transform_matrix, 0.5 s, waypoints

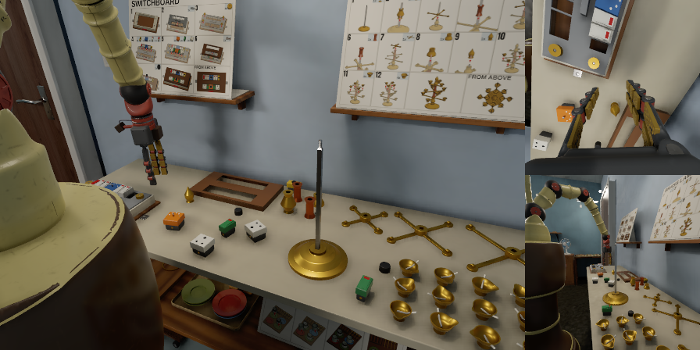R 623 170 107, 5 0 -100, 98 19 5, 57. Base. Camera -246 -476 593, 85 28 -45, 28 -96 -5
matrix: -0.189 0.981 0.047 0.623 0.982 0.189 -0.004 0.170 -0.013 0.046 -0.999 0.107; gripper: 0.057
base: 0.000 0.000 0.000

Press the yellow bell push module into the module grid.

matrix: -0.636 0.763 0.116 0.667 0.766 0.643 -0.023 -0.012 -0.092 0.075 -0.993 0.105
